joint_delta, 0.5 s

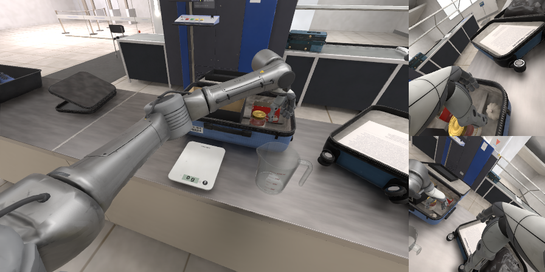R joints 82 66 -30 111 79 -109 56, 614 -280 429, 0 0 -100, 100 0 0, 104, tips 9 -10 133, 25 112 135, 7 113 135, -11 113 131. L joints 80 20 -52 66 68 -70 15, 788 -65 153, -7 -1 -100, -73 68 4, 67, tips 12 -10 134, 25 -93 135, 7 -93 135, -11 -94 131. Torso joints 624. Camera 138 25 534, 74 25 -63, 32 -95 0

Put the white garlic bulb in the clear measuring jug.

L469495501494507536431501t500501500i500500500m500500500r500501500
